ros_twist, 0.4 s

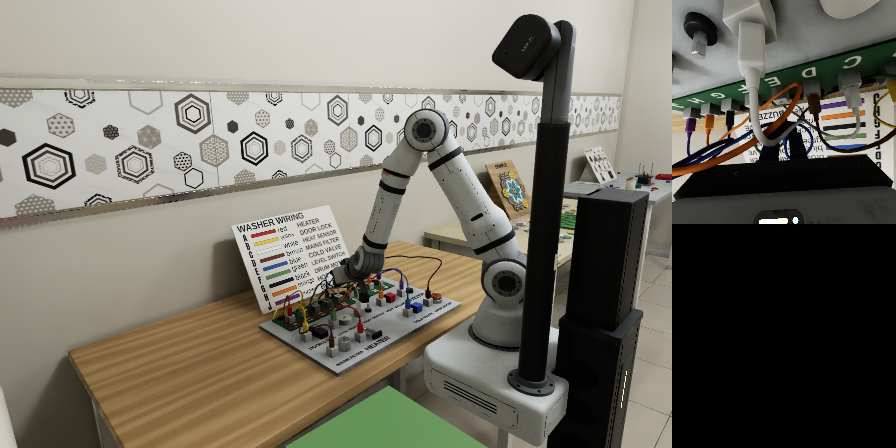R 544 112 905, 79 -22 -58, 27 96 0, 12. Base. Camera -384 958 1415, 72 -65 -25, -68 -73 -3

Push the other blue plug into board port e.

twist: {linear: {x: 0.000, y: 0.000, z: -0.004}, angular: {x: 0.00, y: 0.00, z: 0.00}}
gripper: {position: 0.000}
cmd_vel: {linear: {x: 0.000, y: 0.000}, angular: {z: 0.000}}
